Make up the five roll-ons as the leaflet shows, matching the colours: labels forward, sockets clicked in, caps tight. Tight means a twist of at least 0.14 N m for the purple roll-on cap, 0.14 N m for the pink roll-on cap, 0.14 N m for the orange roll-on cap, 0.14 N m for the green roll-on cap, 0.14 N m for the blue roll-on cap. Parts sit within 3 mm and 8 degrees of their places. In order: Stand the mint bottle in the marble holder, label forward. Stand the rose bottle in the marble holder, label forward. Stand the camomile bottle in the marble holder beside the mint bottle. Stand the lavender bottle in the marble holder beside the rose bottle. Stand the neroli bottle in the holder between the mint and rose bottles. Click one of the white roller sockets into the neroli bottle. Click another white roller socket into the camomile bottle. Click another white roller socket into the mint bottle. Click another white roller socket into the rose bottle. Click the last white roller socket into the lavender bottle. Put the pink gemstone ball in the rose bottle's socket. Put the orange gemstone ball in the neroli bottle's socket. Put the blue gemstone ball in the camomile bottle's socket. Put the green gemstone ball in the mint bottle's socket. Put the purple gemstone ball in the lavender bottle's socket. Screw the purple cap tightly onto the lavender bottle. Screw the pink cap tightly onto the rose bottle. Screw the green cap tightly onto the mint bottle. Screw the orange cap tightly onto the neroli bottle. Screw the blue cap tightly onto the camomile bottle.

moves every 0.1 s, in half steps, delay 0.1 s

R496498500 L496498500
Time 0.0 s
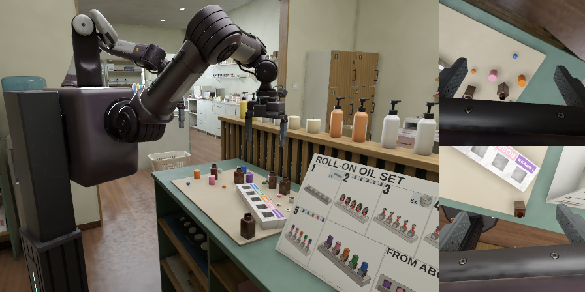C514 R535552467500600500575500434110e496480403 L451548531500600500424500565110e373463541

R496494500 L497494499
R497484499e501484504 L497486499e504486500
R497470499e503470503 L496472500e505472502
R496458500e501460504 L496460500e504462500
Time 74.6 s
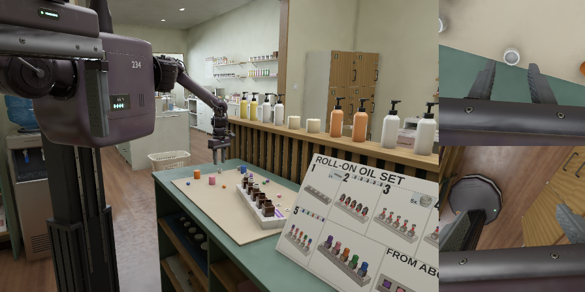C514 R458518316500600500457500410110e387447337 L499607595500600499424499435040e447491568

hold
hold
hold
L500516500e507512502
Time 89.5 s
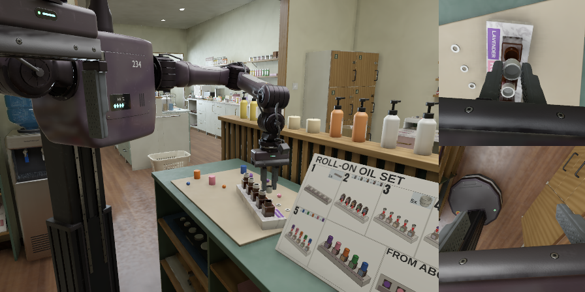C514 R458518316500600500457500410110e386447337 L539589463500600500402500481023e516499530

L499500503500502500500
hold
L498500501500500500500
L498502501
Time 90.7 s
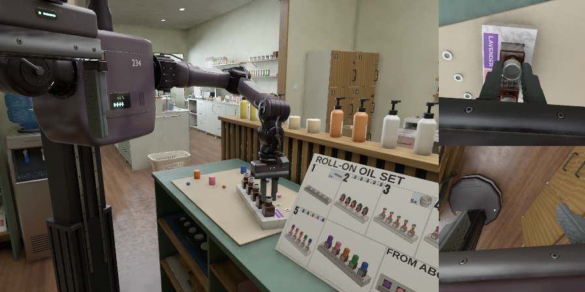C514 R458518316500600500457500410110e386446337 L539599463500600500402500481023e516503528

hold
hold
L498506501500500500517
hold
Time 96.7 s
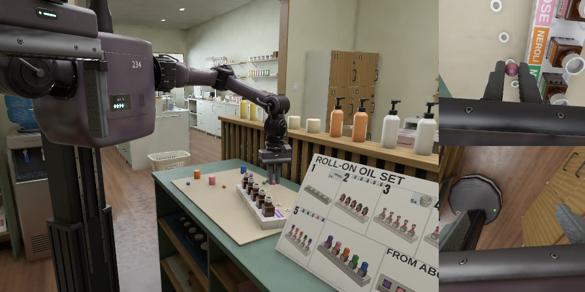C514 R458518316500600500457500410110e386447337 L550599501500600500402500481017e501500548

L450460423
L451464425
L460482443e525494475
L472500462
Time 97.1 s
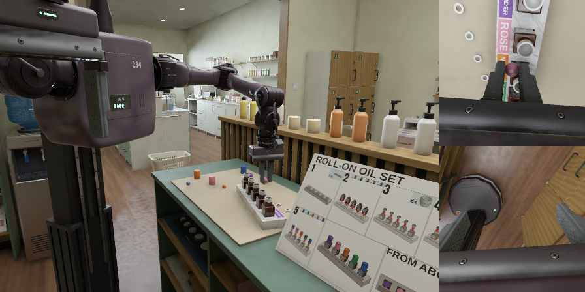C514 R458518316500600500457500410110e386447337 L539590482500600500402500481017e505500545

L486504480
hold
hold
hold
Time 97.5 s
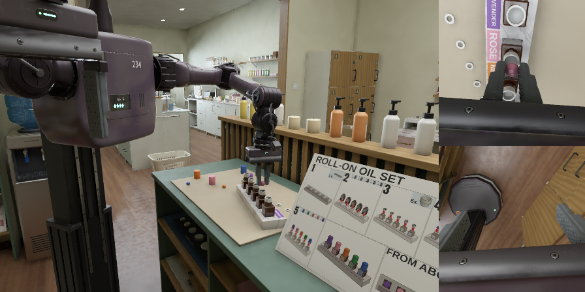C514 R458518316500600500457500410110e386447337 L536591478500600500402500481017e507499542

hold
hold
L499512503
L499526503
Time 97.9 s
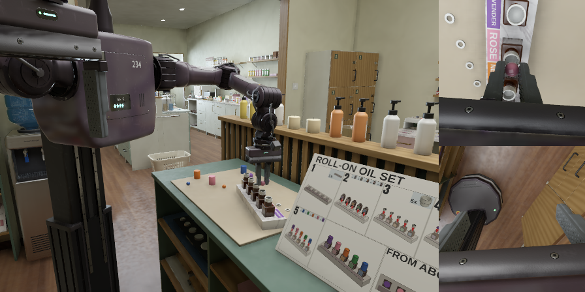C514 R458518316500600500457500410110e386447337 L536590478500600500402500481017e507499542

L498526501
L498518501
L498508501
hold
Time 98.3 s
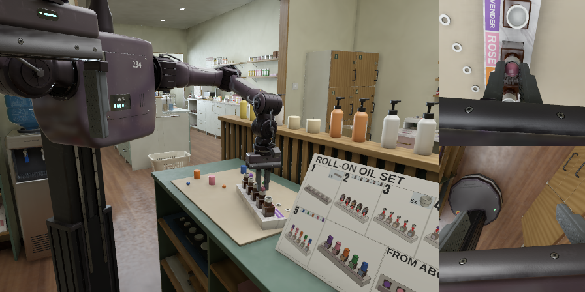C514 R458518316500600500457500410110e386447337 L536596478500600500402500481017e508501541

hold
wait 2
L499500503500500500517
hold
hold
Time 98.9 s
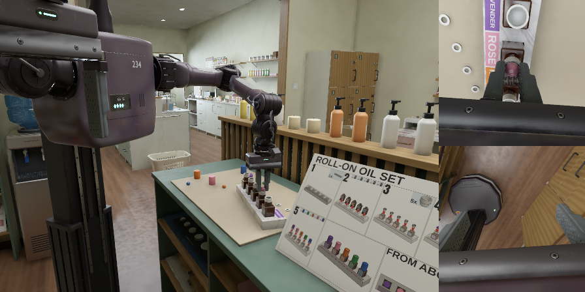C514 R458518316500600500457500410110e386447337 L536596478500600500402500481017e508501541

hold
hold
hold
hold
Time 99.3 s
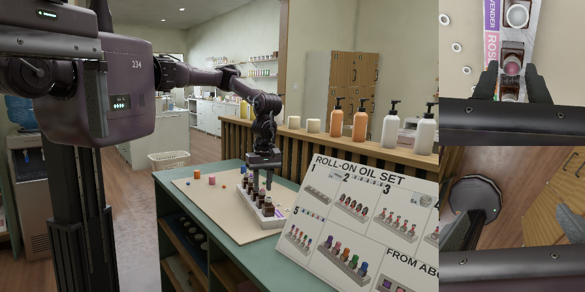C514 R458518316500600500457500410110e386447337 L536596479500600500402500481034e508501541

hold
L495486504
L491462514
L480452536500498500500
L464460566500496500500
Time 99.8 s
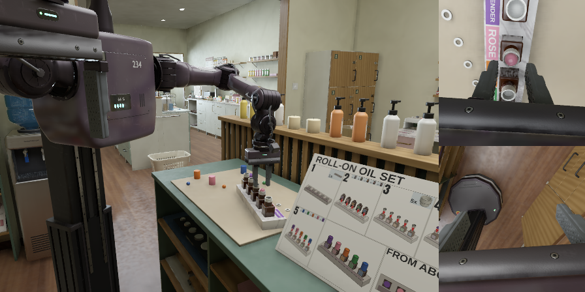C514 R458518316500600500457500410110e386447337 L535591481500600500402500481034e506500543

L452478586500494500500
L451496593500494500500
L451508594500494500500
L451514593500494500500
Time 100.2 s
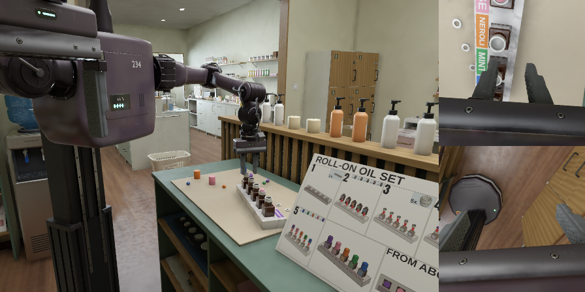C514 R458518316500600500457500410110e386447337 L525588500500600500403500477034e489498557

L452518590500494500500
Re506498500 L452518590500496500500e401498528
L450520591500496500500e404498523
L450524591500494500500e411494514
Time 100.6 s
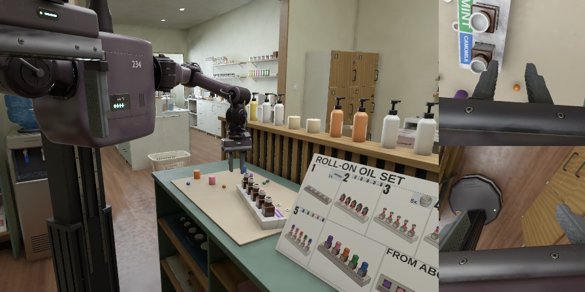C514 R458518316500600500457500410110e387447337 L515592520500600499404500473034e467497566

L453536587502494499500
L458548579502496499500
L468554560500496500500
L483550533e498504501
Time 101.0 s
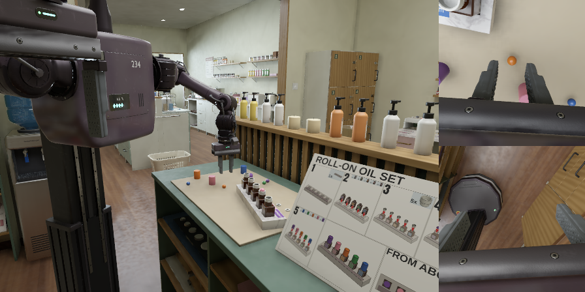C514 R458518316500600500457500410110e387447337 L505601539500600500405500469034e449494568

L492536512
L497514503
hold
hold
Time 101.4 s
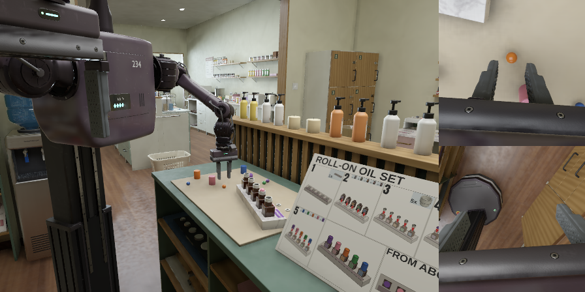C514 R458518316500600500457500410110e387447337 L504607541500600500405500469034e449495568

L496498500
hold
L498502501
L500518500
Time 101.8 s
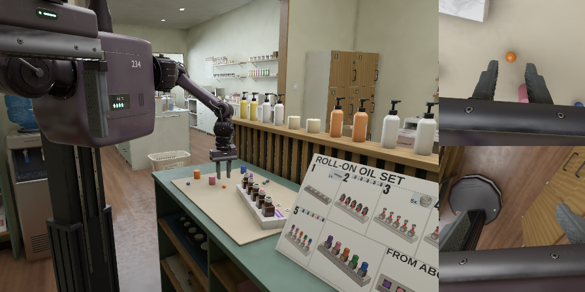C514 R458518316500600500457500410110e387447337 L504607541500600500405500468034e449495568

L499536503
L499542503
L499538503
L498526501
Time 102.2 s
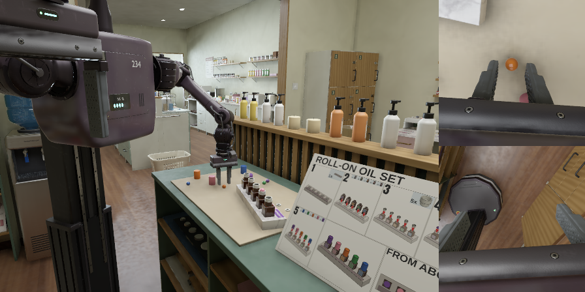C514 R458518316500600500457500410110e387447337 L504614542500600500405500468034e454495568

L497512499e521496498
Le514492499
hold
hold
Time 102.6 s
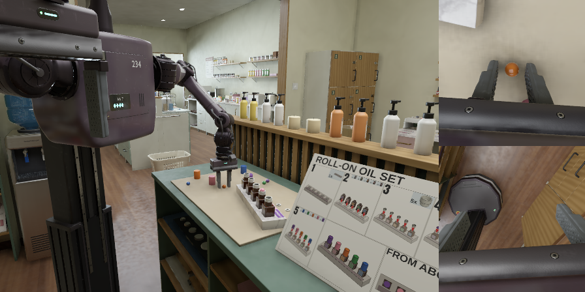C514 R458518316500600500457500410110e387447337 L504618542500600500405500468034e458495568

L498498501500500500477
hold
hold
hold
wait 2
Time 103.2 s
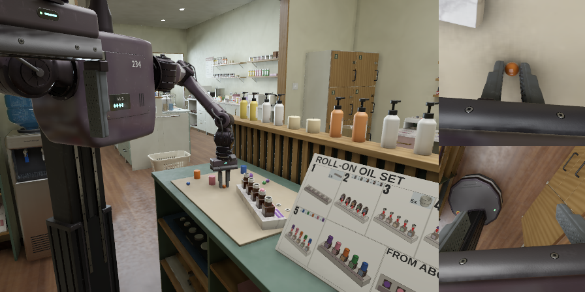C514 R458518316500600500457500410110e387447337 L504618542500600500405500468020e458495568

hold
L497498499500500500493
L497498499500500500504
L498500501
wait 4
L499470498
L503442492
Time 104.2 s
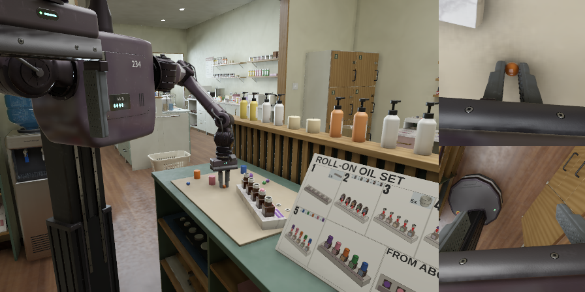C514 R458518316500600500457500410110e387447337 L504618542500600500405500468017e458495568

L509422479e470494501
L519414462e483500500
L532422444e519508499
L541436430e551512497
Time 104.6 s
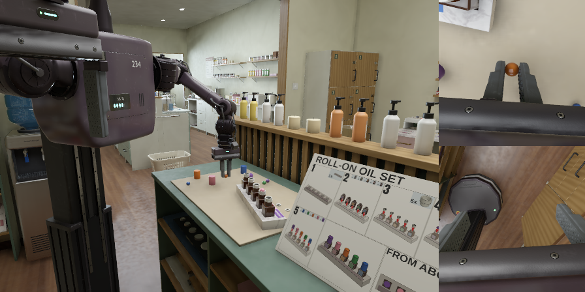C514 R458518316500600500457500410110e387447337 L507602537501600500405500468017e452493568

L549454418e579516493
L553470412e596516486
L553480410e604514476
L553484410e605512467
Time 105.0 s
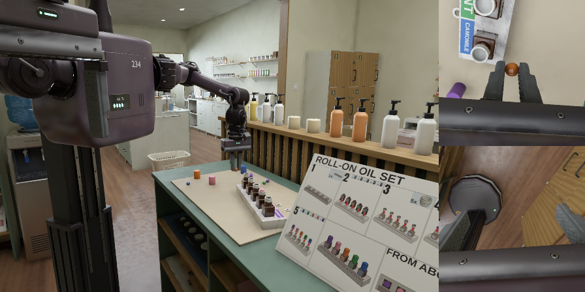C514 R458518316500600500457500410110e387447337 L516592522500600500405500468017e467496566

L553488410
L550492414
L537502431
L523510454
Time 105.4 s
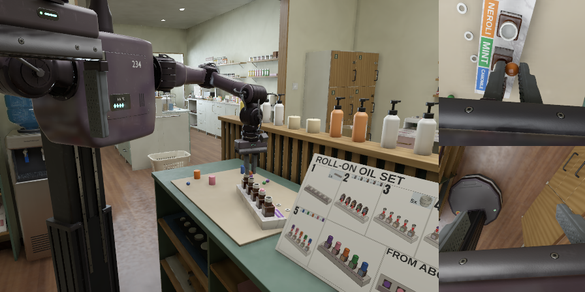C514 R458518316500600500457500410110e386447337 L530589500500600500405500468017e489498557

L511506479
hold
hold
hold
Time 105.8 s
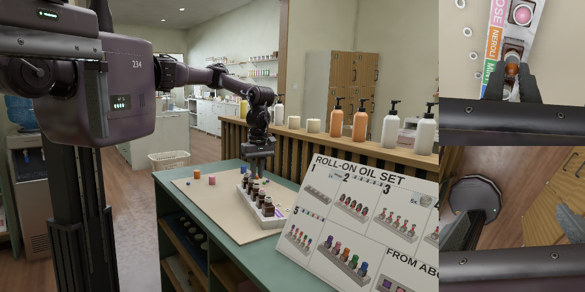C514 R458518316500600500457500410110e386447337 L533590494500600500405500468017e496499553

L498500501
hold
L498508501
L498520501
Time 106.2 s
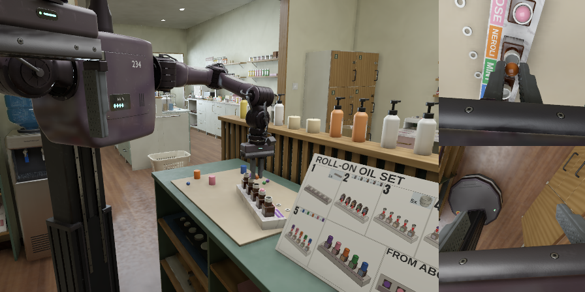C514 R458518316500600500457500410110e386447337 L533590494500600500405500468017e496499553

L498524501
L498522501
L498514501
hold
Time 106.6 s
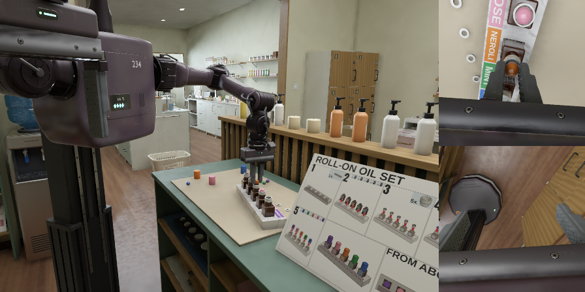C514 R458518316500600500457500410110e386447337 L533595494500600500405500468017e497500552

hold
hold
hold
L498500501500500500517
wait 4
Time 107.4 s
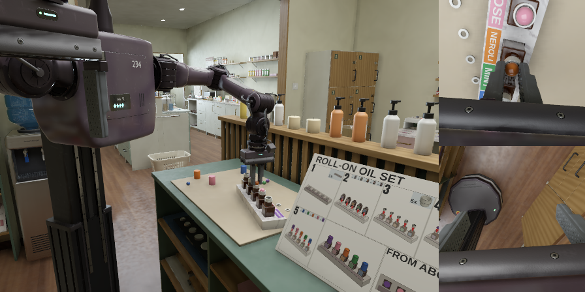C514 R458518316500600500457500410110e386447337 L533596494500600500405500468017e497500552

hold
hold
hold
L496484501
